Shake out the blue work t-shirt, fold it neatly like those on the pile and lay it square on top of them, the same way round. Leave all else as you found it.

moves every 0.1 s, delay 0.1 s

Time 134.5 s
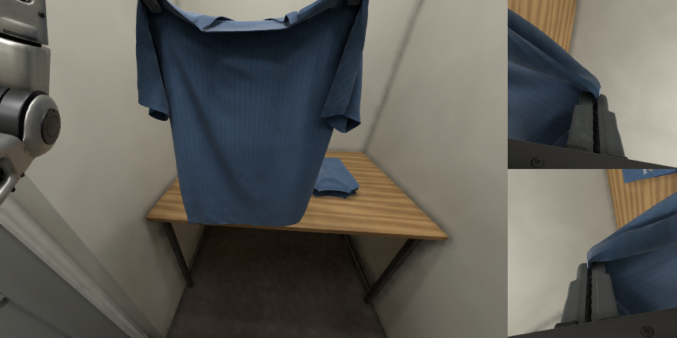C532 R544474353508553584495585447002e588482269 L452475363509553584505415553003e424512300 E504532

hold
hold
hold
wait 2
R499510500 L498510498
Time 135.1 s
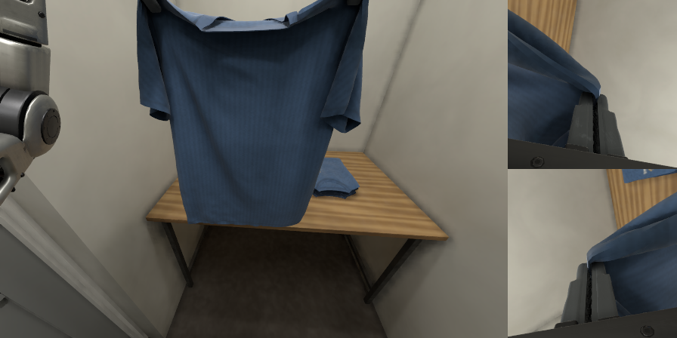C532 R544474353508553584495585447002e588482269 L452475363509553584505415553003e424512300 E504532

R498521501499499500500 L496521496499499500500e484517499
R496535502498499500500 L493534496e472521495
R496544501498499500500 L493543495498499500500e466523491
R496548499498499500500 L493549495497499500500e465527488
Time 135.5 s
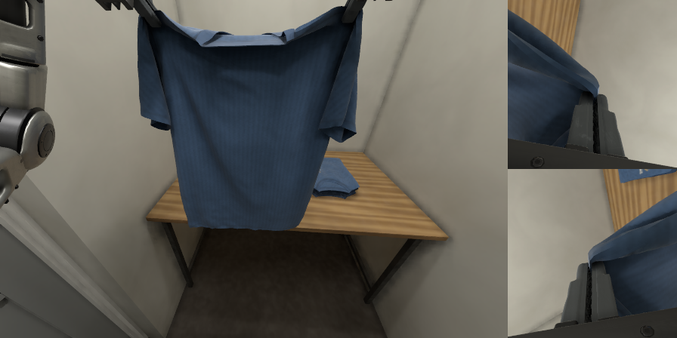C532 R542485354508554584495584446002e593487270 L450485361507553584505415553003e414521298 E504532

R497548499497499501500 L494549495497499500500
R497548499 L495549496497499500500
R498549499498499500500 L495548498
R497549499497498500500e509515504 L495547499498499501500
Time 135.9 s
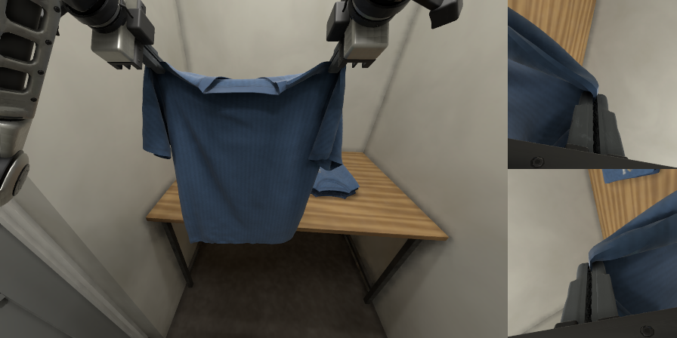C532 R541506353506556582495583444002e598494273 L448506359506556583504417556003e404534294 E504532

R498548500e507514504 L496546499498499501500
R499549501498500500500e506515506 L496546500497500500500
R500549502498500500500e505517508 L495547502
R499548504498500500500e503518509 L494547504498500500500
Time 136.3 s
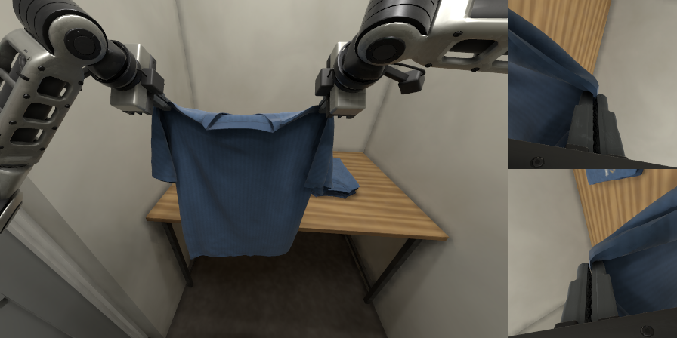C532 R540524353505558581496581442002e600499274 L446524359505558581504419558003e399543290 E504532

R497548506498500500500e499518511 L495547506
R496548508498500500500e496518513 L496547507498500500500
R495548509498500500500e495519514 L496548508498500500500e496524486
R496547510498500500500e494520514 L496547509498500500500
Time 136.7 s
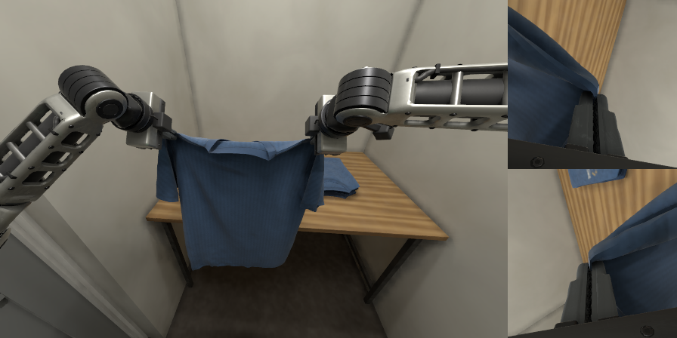C532 R539547356505561579496579439002e600509280 L444546362505560579504420560003e394556281 E504532

R497547511498500500500e493520513 L496546510498500501500
R498546511 L496547511
R498546511499500500500 L497548511498500500500
R499546512498500500500 L497547512
